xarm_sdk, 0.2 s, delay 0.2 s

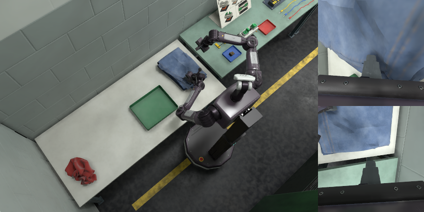R 603 -177 331, 37 5 -93, 92 11 38, 0. L 536 -21 90, 59 18 -79, -75 -23 -62, 0. Base. Camera -173 843 2206, 28 -23 -93, -61 -79 1
right.set_servo_cartesian([603.4, -177.1, 331.3, 158.0, -0.3, 97.0])
right.set_gripper_position(0)
left.set_servo_cartesian([535.9, -20.8, 90.0, -141.9, 0.0, -73.1])
left.set_gripper_position(0)
base.move(0.0, 0.0, 0.0)

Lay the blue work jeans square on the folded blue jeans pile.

right.set_servo_cartesian([603.5, -177.1, 331.3, 158.0, -0.3, 97.0])
right.set_gripper_position(1)
left.set_servo_cartesian([535.2, -21.5, 107.0, -141.9, 0.0, -73.1])
left.set_gripper_position(3)
base.move(0.2, 0.0, 0.0)
